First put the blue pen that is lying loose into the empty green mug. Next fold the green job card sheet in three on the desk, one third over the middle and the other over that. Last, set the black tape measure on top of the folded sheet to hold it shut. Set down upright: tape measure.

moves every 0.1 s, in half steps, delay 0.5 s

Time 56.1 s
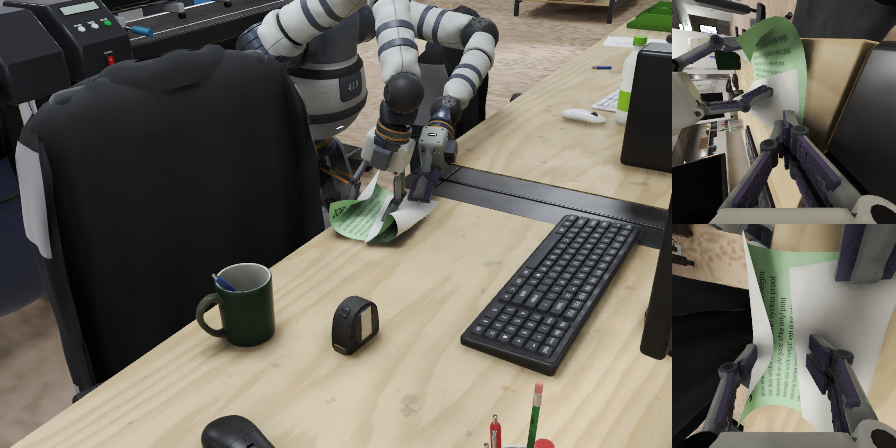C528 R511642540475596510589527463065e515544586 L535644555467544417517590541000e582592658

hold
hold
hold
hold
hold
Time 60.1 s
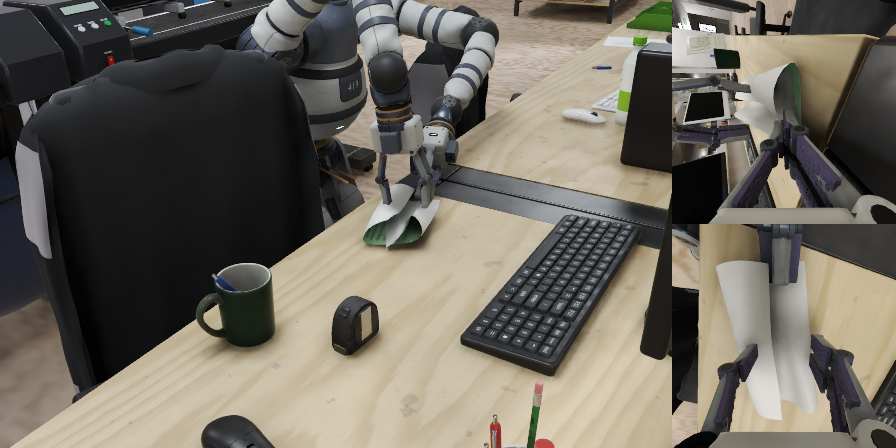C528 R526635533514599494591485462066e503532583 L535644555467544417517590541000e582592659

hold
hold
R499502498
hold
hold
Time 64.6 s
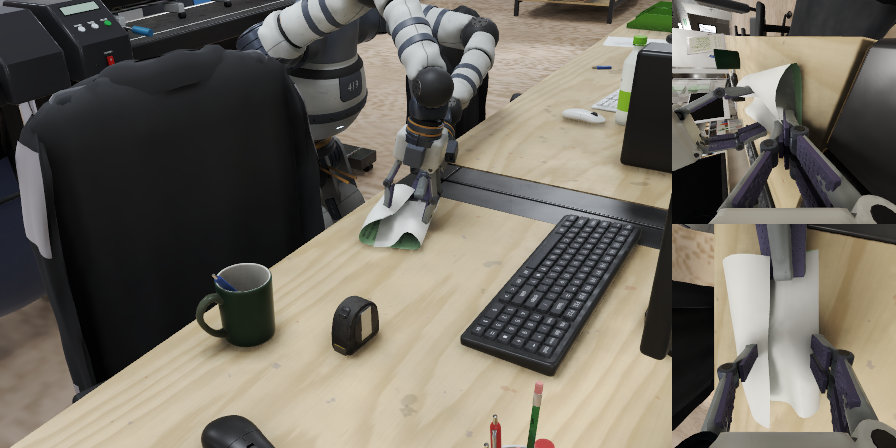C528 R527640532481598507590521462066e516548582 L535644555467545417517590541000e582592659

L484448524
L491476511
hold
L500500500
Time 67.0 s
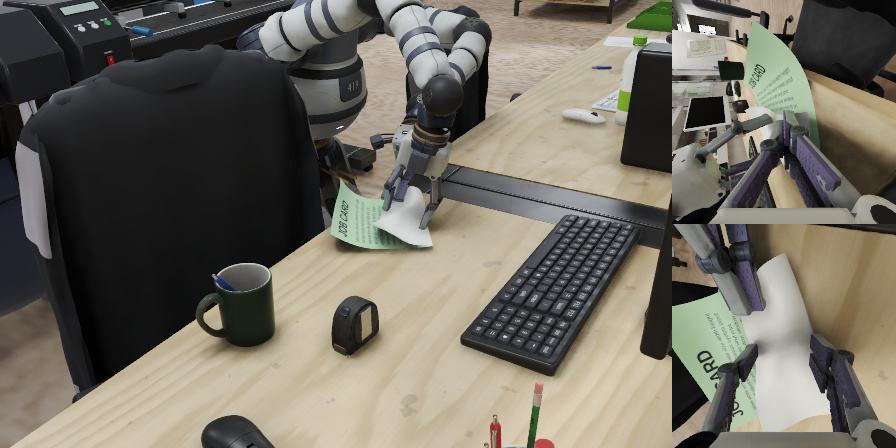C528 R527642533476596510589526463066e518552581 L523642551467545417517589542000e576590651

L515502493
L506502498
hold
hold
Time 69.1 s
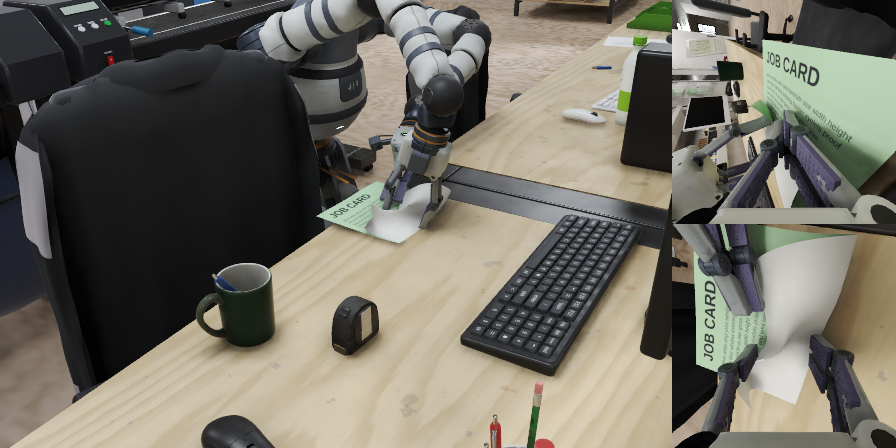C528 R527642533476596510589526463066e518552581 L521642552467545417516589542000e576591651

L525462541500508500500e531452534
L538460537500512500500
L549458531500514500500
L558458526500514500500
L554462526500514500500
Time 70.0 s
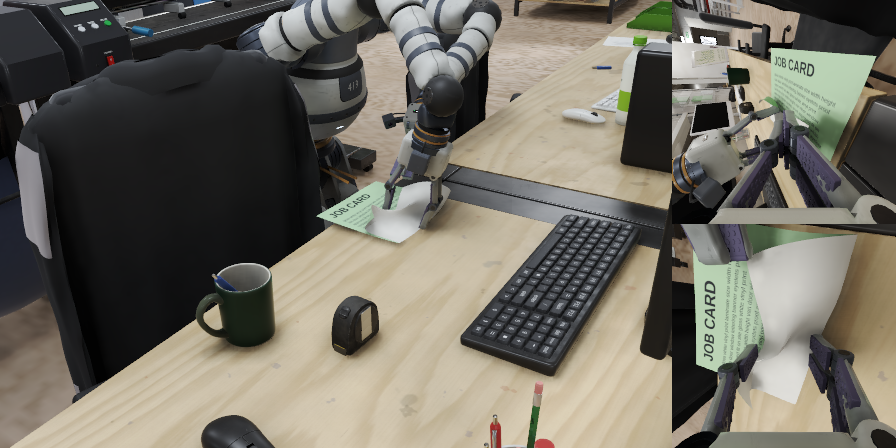C528 R527642533476596510589526463066e518552581 L529631562461545420521589541000e584577662

hold
hold
hold
L509508466
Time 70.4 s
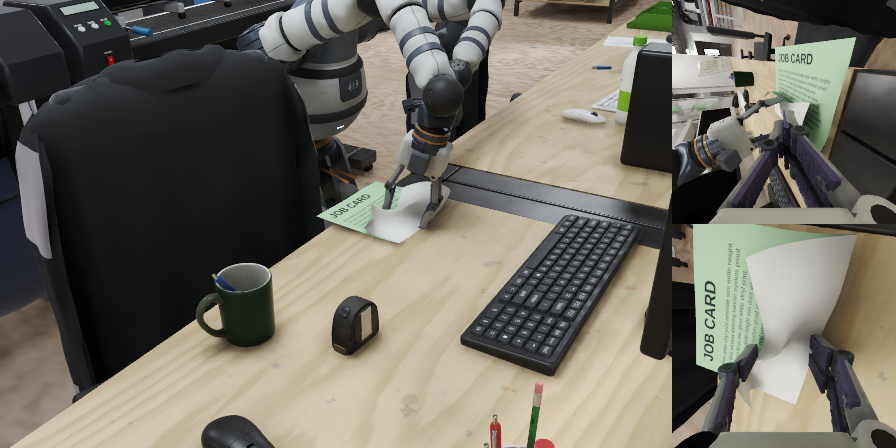C528 R527642533476596510589526463066e518552581 L535627565457545422523589539000e586572665

L518516436
L519530425
L514540443498500499500
L506550465
L502552480
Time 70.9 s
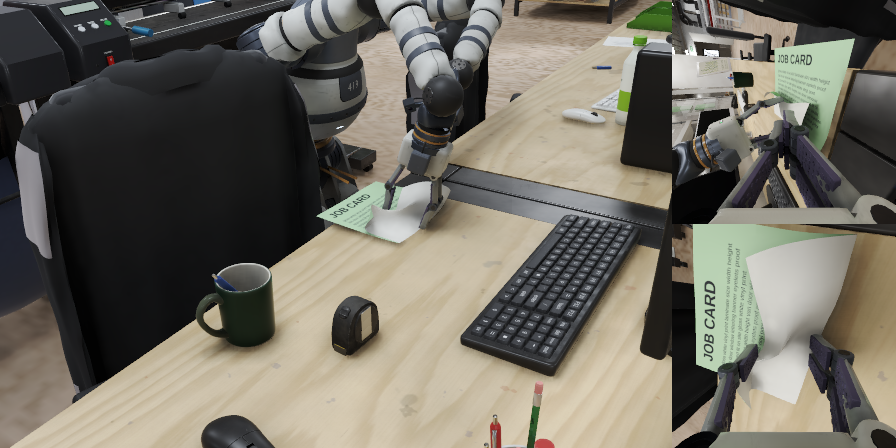C528 R527642533476596510589526463066e518552581 L535627565456546423522589540000e585571664

L500536492
L499518498
hold
hold
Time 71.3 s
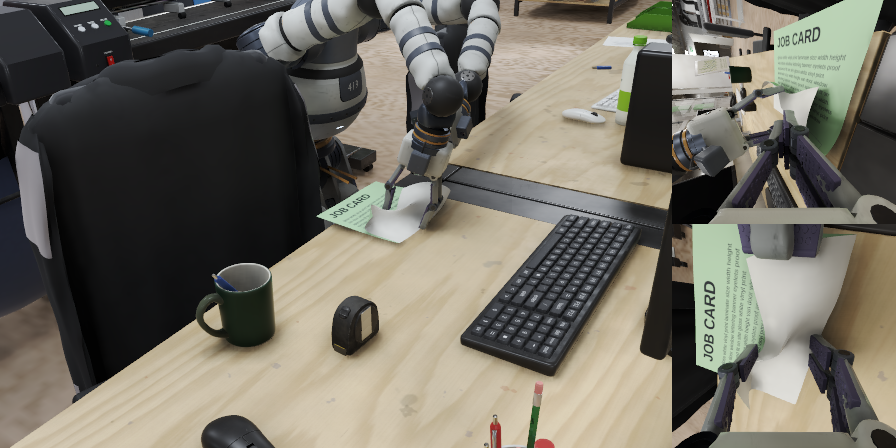C528 R527642533476596510589526463066e518552581 L538631554456546423523589540000e580575656

hold
hold
R487508504500500500540
R478512509499500498540
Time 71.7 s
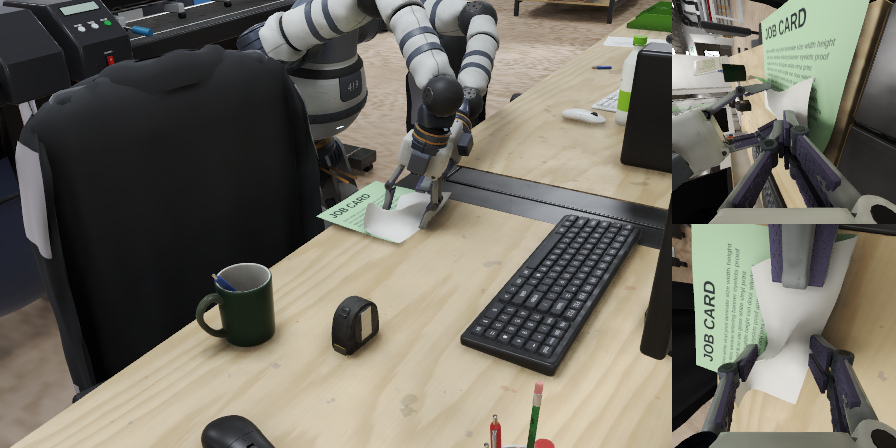C528 R527642533476596510589526463066e518552581 L538638552456545422523589539000e579582654

R469516514499500498540
R469518516499500498540
R478518511500500500531
L501500498
hold
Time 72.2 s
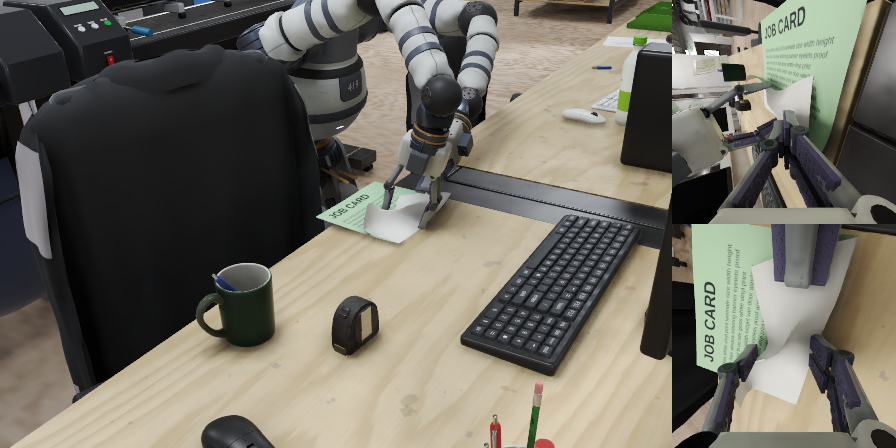C528 R526642533476597510589526463066e518552581 L538638552456545422523589539000e579582654

hold
hold
hold
hold
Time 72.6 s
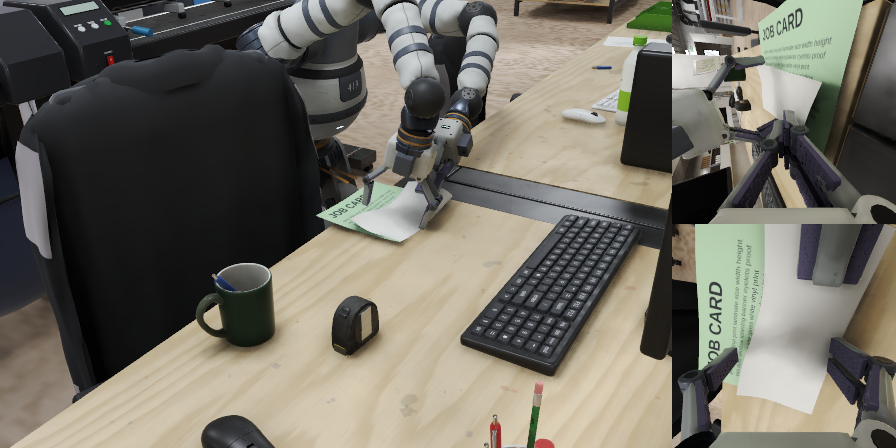C528 R521644535479597509590523463108e516549582 L538638552456545422523589539000e579582654

R491510505501500502511 L508514498502500501500
R485512507 L516526497
R485512507 L516532497
R491508505 L510528499
R491492505502500499500e501494510 L504516499
R488474510499502496500e494478516 L500508500
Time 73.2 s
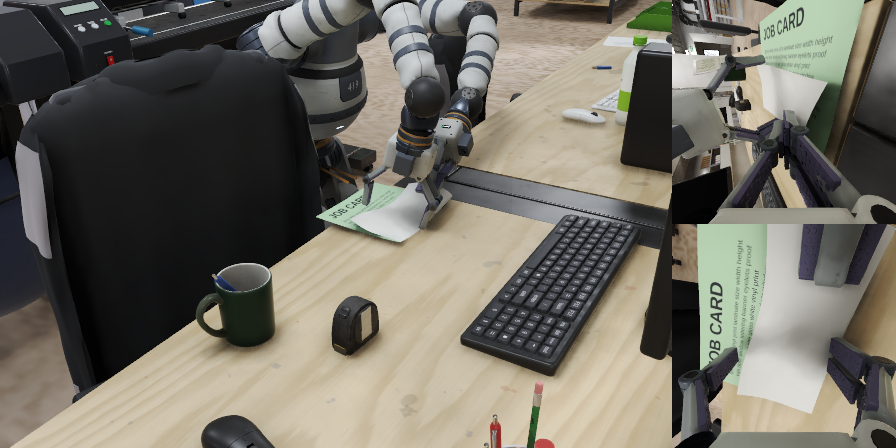C528 R521644535479597509590523463108e516548582 L538638551456545422523589539000e579582654

R471470528496516495500e482456524
R455484551497530497500e471446521
R448496572499540496500e473448529
R454500576499538496500
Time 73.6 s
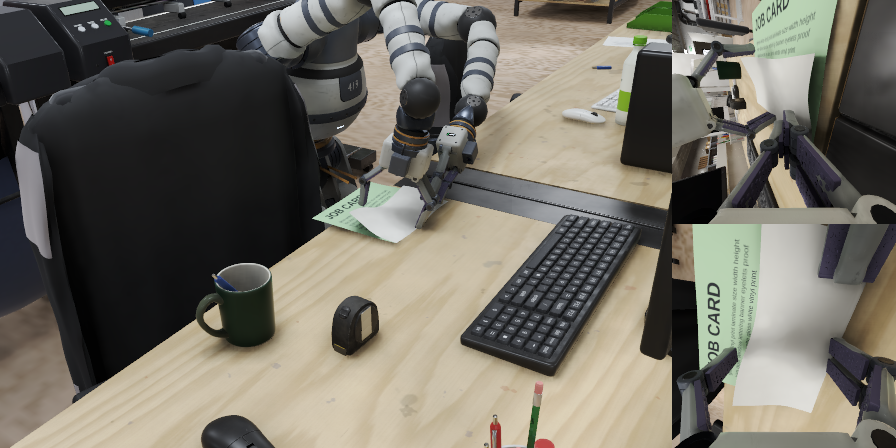C528 R519645536479597508590522462119e516548583 L541644551456546423522589540000e579586654

R463516559499526498500
R475530535
R487528512
hold
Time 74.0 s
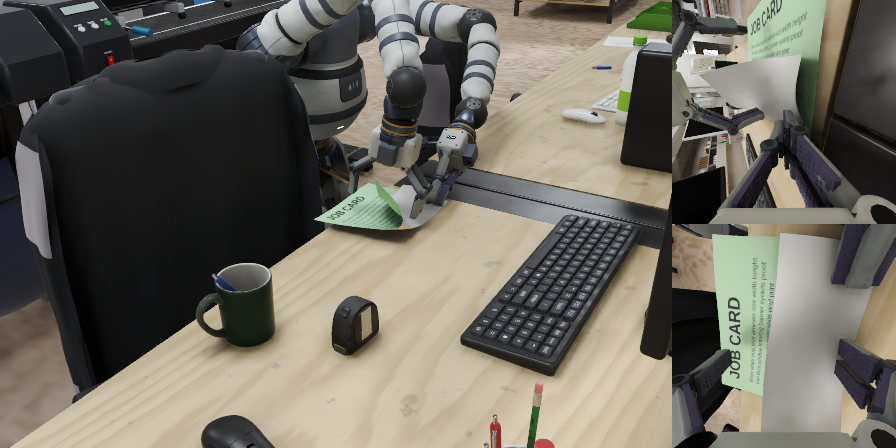C528 R514640542484598508586518452119e512538588 L541644551456546423522589540000e579586654

hold
hold
hold
hold
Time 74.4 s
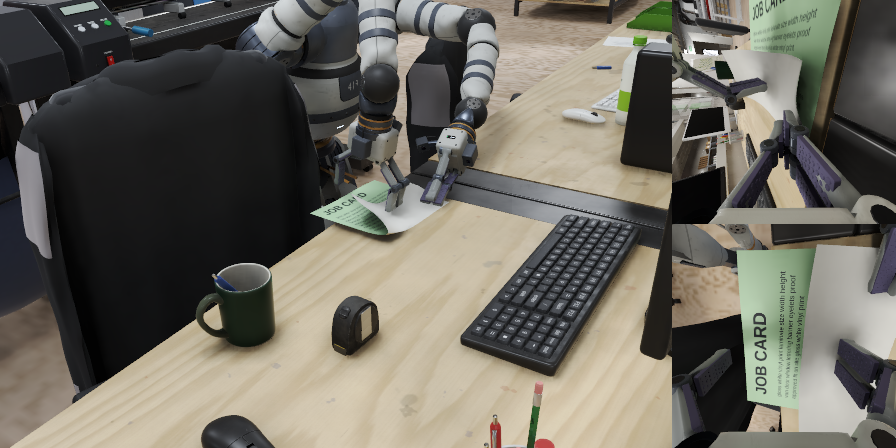C528 R507644551487599510578516439120e511536590 L541644551456546423522589540000e578586654

hold
L502504499
R499500502500502500500 L502508499
R495500506502504499500
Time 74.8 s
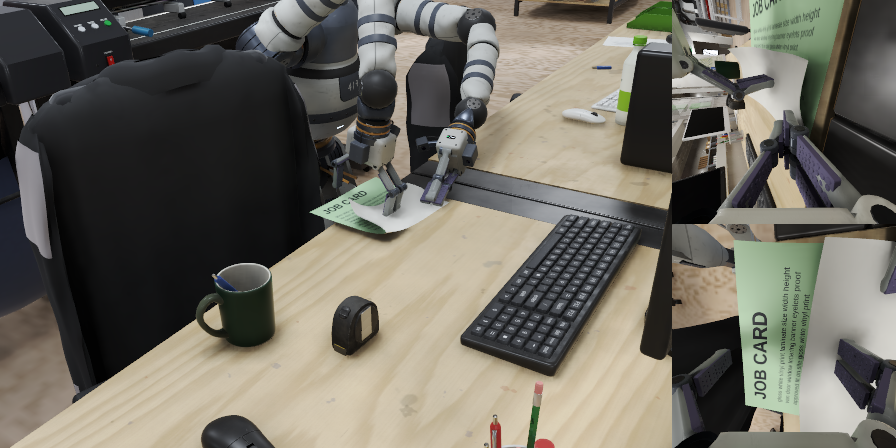C528 R507644552487599510578517439120e511536589 L541644551456546423522589540000e578586654

R490498507502506501500
R486498508502508501500
R486496508501508502500
R492498507500506500500
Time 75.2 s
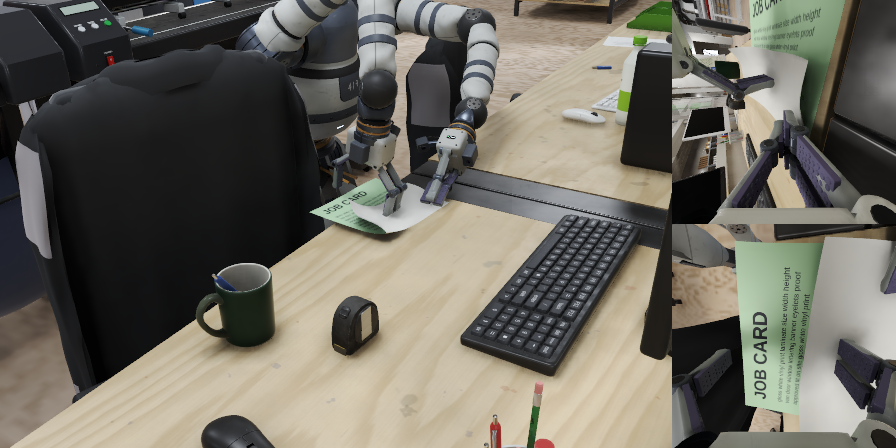C528 R507644552487599510578517439120e511536589 L541644551456545423522589540000e578586654

hold
hold
hold
hold
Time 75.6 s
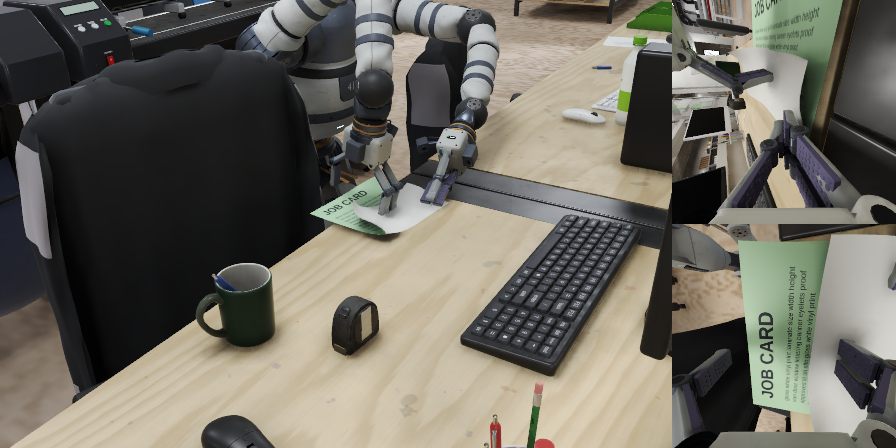C528 R505644553487598512575518437120e510536589 L541644551456545423522589539000e579586654

R499516498493500492500
R499532498484498482500
R498536499477500473500 L500508500502498499500
R499532498472500471500
R499530498474500470500
R499528498475500472500
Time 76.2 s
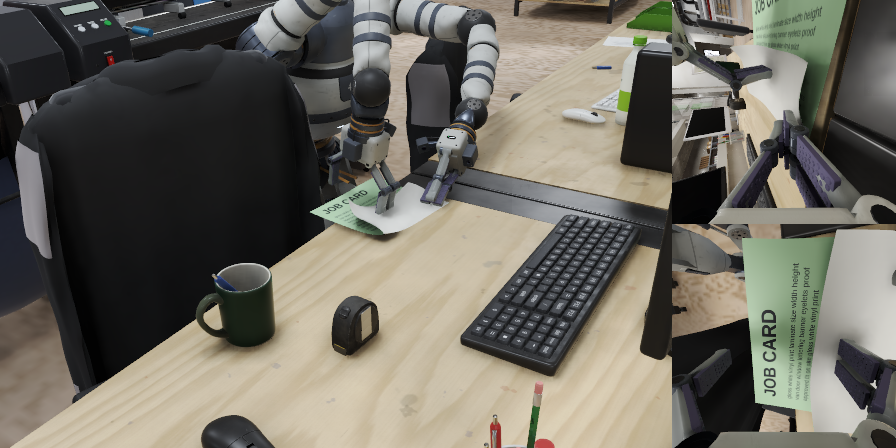C528 R504644554487599511574517435120e509535589 L541644551456545423522589539000e579586654

R499520498486500481500
R500512500494502493500
hold
hold
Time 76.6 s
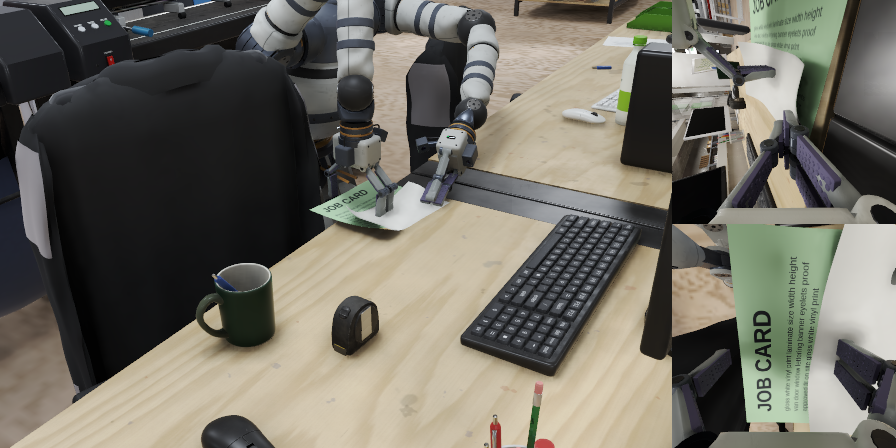C528 R504649553505600495576493435120e493528576 L541644551456545422522589539000e579586654

hold
hold
R503496495504500505483
R506488492506500507500
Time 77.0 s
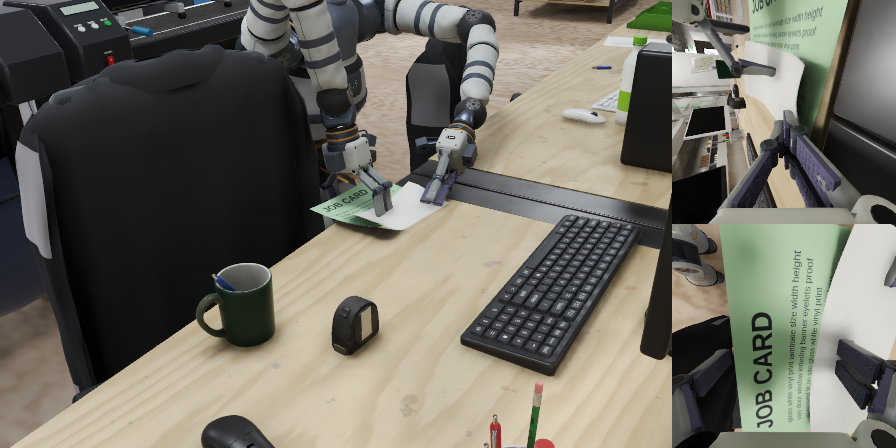C528 R505652553517598486574478436120e476531562 L541644551456545422522589539000e579586654

R506482492512500513500
R505482494516500520500
R503482497520500525500
R501486502525500528500e626548592
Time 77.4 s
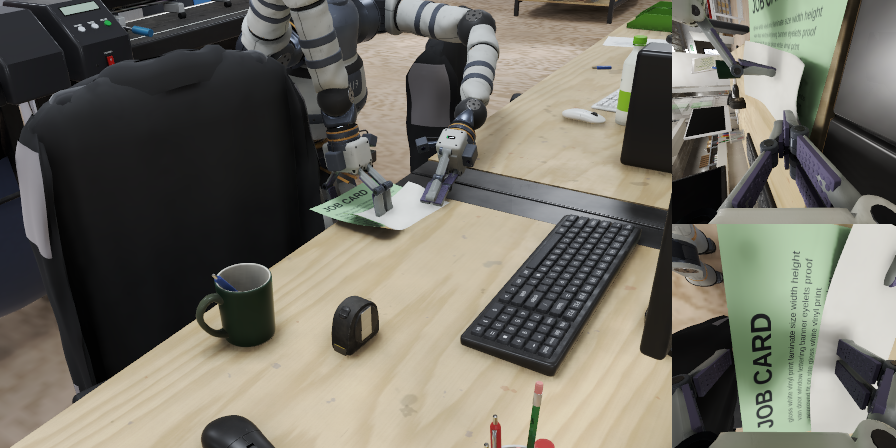C528 R505652553516598486574479436120e477530563 L541644551456545422522589539000e579586654

R500488500528498529500e595556559
R500488500525498528500e564548531
R498494501519500521500e534532511
R498500501510500512500
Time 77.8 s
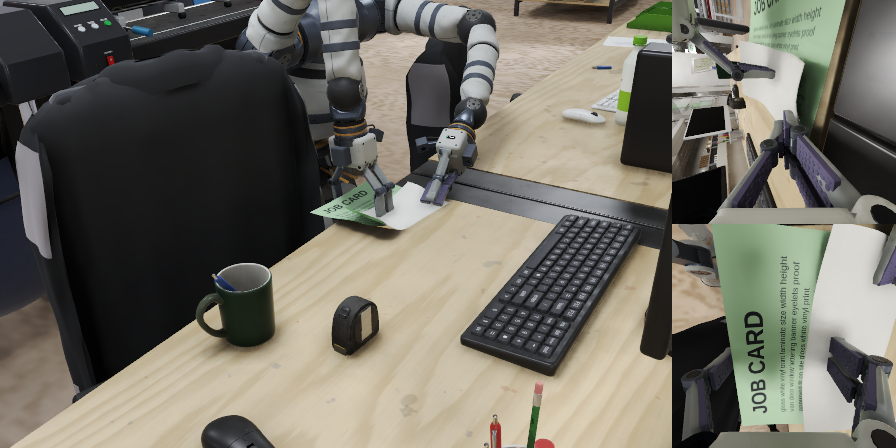C528 R506648552508599493575489435104e492527576 L541644551456545422522589539000e579586654

hold
hold
hold
hold
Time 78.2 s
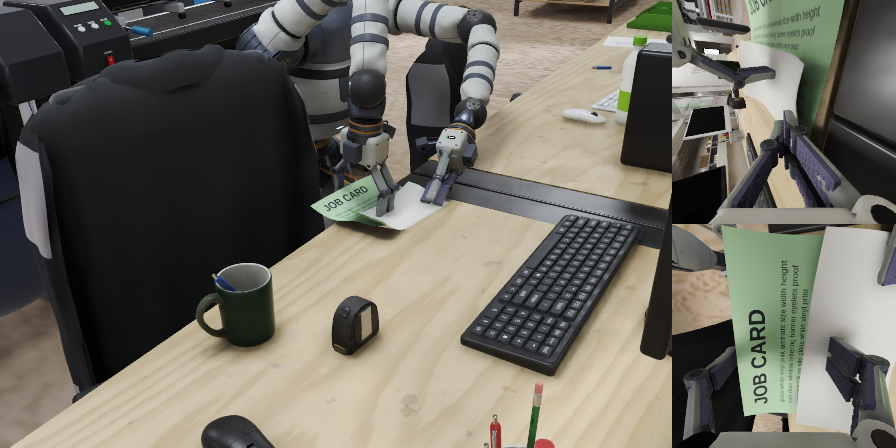C528 R506645552491599508575512435103e510535590 L541644551456545422522589539000e579586654

hold
R507500494506500505462
R513494488509500510500e509514487
R521492481513500515500e509522481
R521492479515500516500
R511498486512500513500
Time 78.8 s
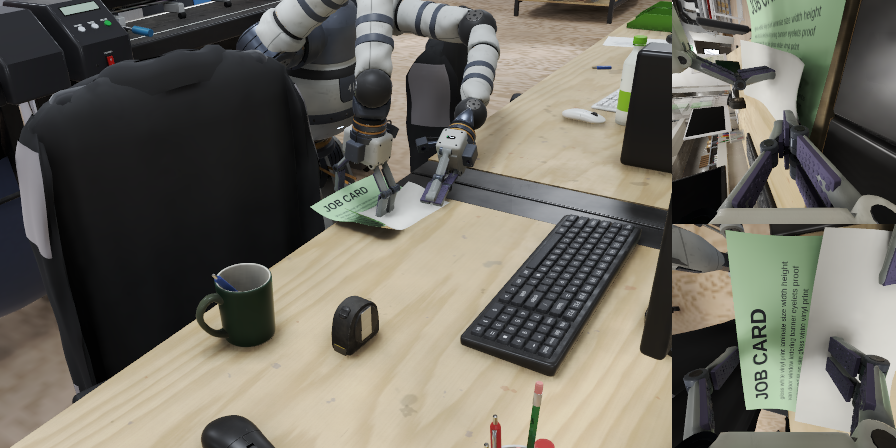C528 R506644552489599509575515435104e512537591 L541644551456545422522589539000e579586654

R499504496
R498506499
hold
hold
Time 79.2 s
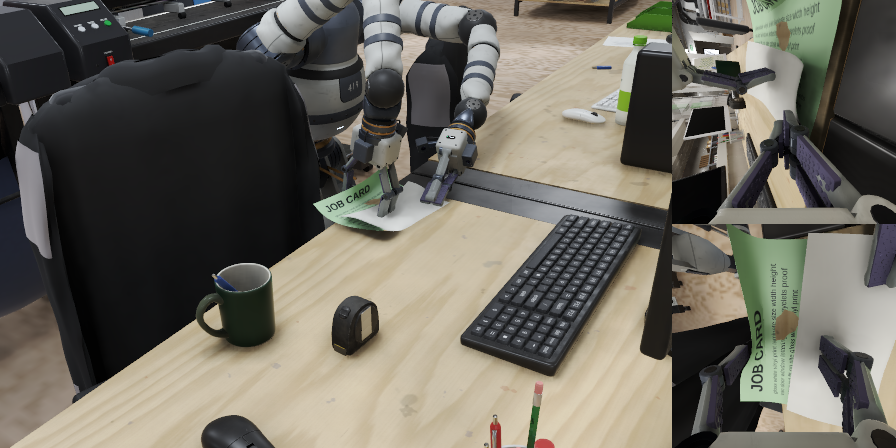C528 R510642549482597515573523436066e513540588 L541644551456545422522589539000e579586654

hold
hold
R507506489507500508490
R517506480513500517490
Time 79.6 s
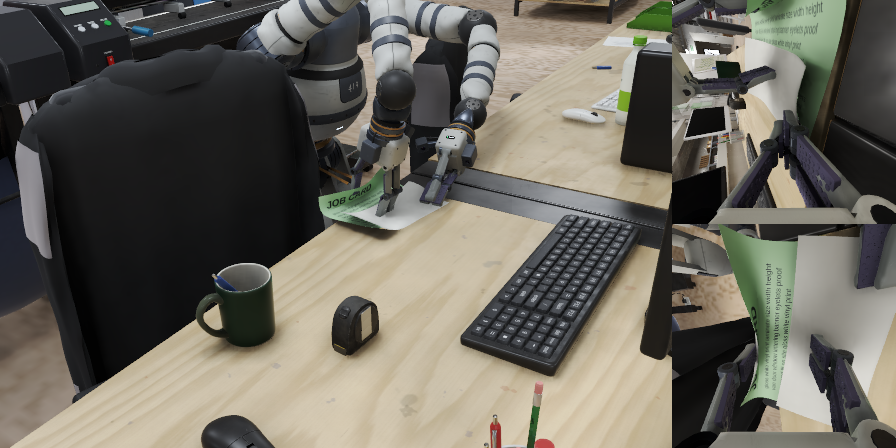C528 R510641548480596518573527437066e514541587 L541644551456545422522589539000e579587654

R522508477517500522490
R521510479516500520500
R514510485512500511500
R506508492506502505490
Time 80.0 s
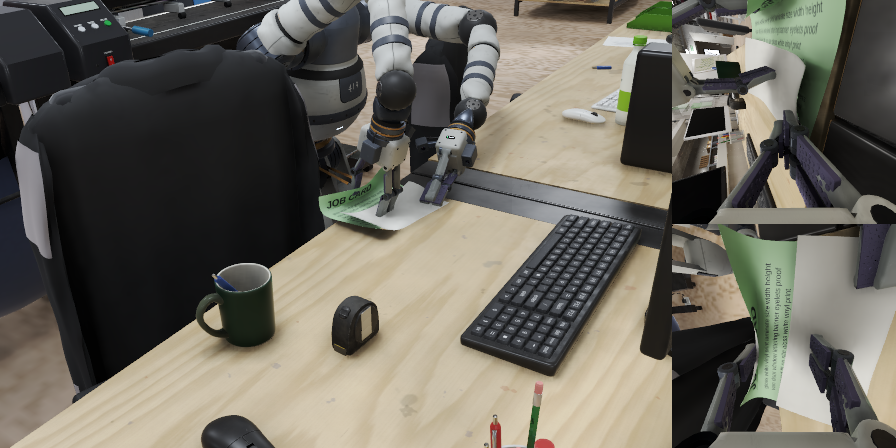C528 R511641548479596519573529438065e514542587 L541644551456545422522589539000e579587654

R499508498502502499490
R498506499500500500490
R499506498500500500490
R499508498500500500490
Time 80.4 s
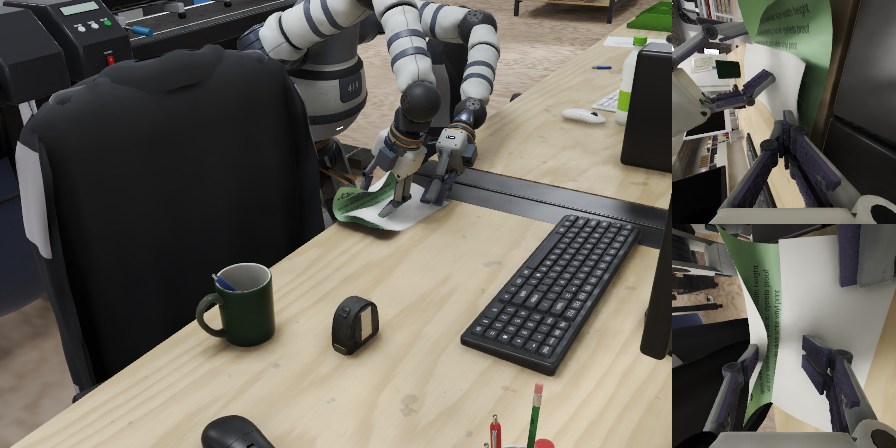C528 R514642545467590527568543441054e517549582 L541644551456545422522589539000e579586654

R498508499500500500490
R496508499500500500490
hold
hold
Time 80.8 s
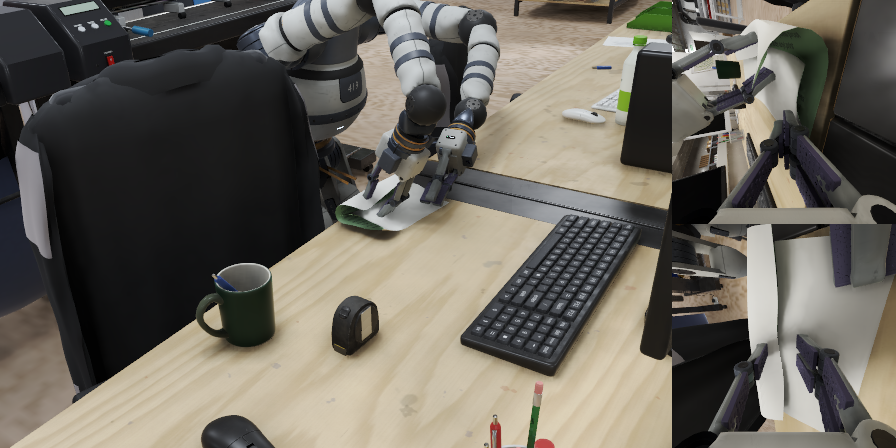C528 R514642545466590529568544441039e517552580 L541644551456545422522589539000e579586654

hold
hold
hold
hold
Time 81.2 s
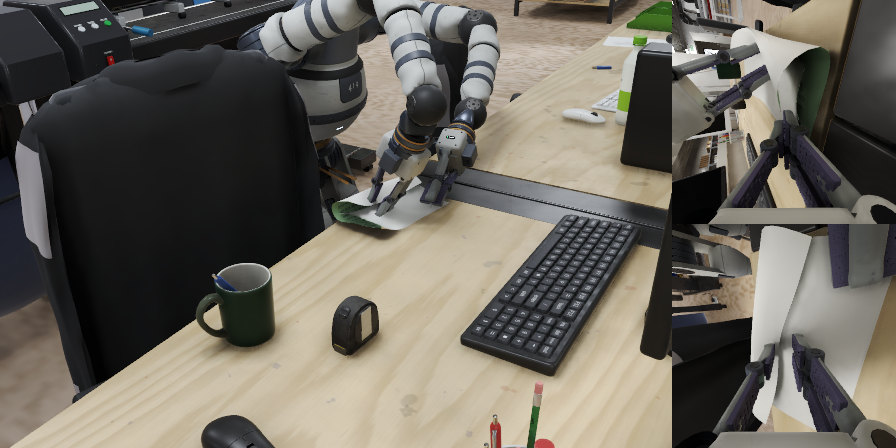C528 R515642545466590529568544441023e518552581 L541644551456545422522589539000e579587654

hold
hold
hold
hold
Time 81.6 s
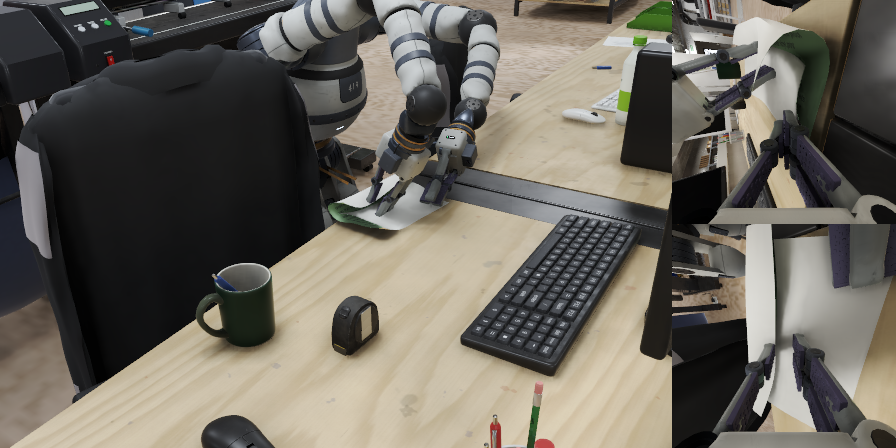C528 R515642545466590529568544441023e518552581 L541644551456545422522589539000e579587654

hold
hold
hold
hold
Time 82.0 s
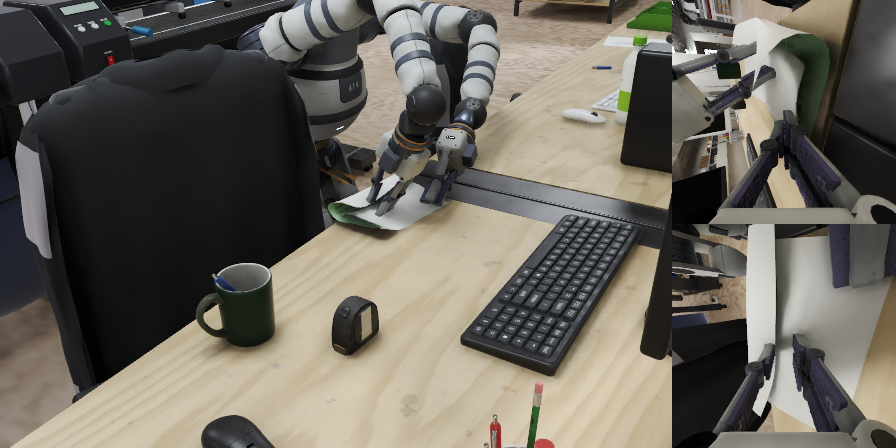C528 R515642545466590529568544441023e518552581 L541644551456545422522589539000e579587654

hold
hold
hold
hold
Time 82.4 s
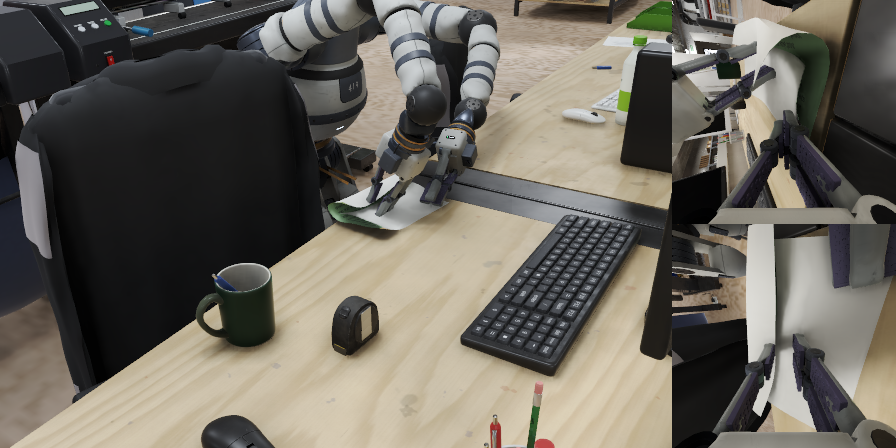C528 R515642545466590529568544441023e518552581 L541644551456545422522589539000e579587654

hold
hold
hold
hold
